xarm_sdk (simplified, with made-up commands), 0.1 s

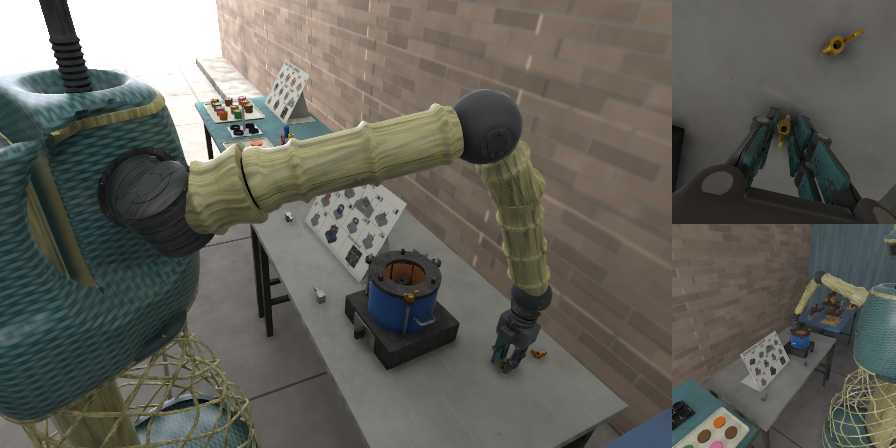R 658 -676 30, 0 0 -100, -26 -97 0, 24. Base. Camera -189 -813 892, 63 56 -54, 68 -74 3
arm.set_servo_cartesian([657.7, -675.7, 29.6, 180.0, -0.1, -14.9])
arm.set_gripper_position(182)
base.move(0.0, 0.0, 0.0)

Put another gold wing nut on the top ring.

arm.set_servo_cartesian([657.8, -676.3, 28.8, 180.0, -0.1, -14.9])
arm.set_gripper_position(0)
